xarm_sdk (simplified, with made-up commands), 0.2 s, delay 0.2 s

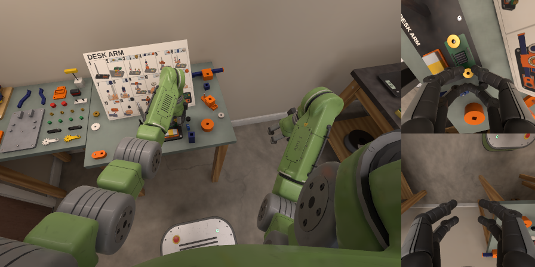R 393 -380 131, 18 -1 -98, 1 100 -1, 39, tips 19 -28 147, 18 28 147, -18 27 147, -18 -27 147. L 597 -4 41, 0 1 -100, 91 -41 -1, 10, tips 21 12 145, 18 -14 145, -18 -5 145, -18 5 145. Base. Camera 100 -7 784, 48 -10 -87, -19 -98 0
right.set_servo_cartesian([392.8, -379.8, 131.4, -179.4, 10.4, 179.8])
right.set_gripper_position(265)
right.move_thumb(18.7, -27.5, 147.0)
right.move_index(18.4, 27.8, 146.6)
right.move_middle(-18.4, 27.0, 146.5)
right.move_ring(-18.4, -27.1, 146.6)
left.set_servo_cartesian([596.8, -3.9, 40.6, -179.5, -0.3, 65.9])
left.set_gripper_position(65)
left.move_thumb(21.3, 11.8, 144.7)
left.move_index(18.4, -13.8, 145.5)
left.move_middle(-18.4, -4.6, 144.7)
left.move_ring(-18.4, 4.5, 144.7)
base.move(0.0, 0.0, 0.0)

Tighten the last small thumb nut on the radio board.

right.set_servo_cartesian([392.5, -381.5, 130.8, -179.6, 10.4, 179.7])
right.set_gripper_position(269)
right.move_thumb(18.7, -27.5, 147.2)
right.move_index(18.4, 28.1, 146.7)
right.move_middle(-18.4, 26.8, 145.9)
right.move_ring(-18.4, -26.7, 146.2)
left.set_servo_cartesian([591.7, -15.3, 42.6, -179.6, 0.2, 61.4])
left.set_gripper_position(0)
left.move_thumb(18.3, -15.4, 128.2)
left.move_index(21.4, 27.8, 117.3)
left.move_middle(-18.4, 34.0, 113.9)
left.move_ring(-18.4, -34.1, 113.9)
base.move(-0.1, 0.0, 0.0)
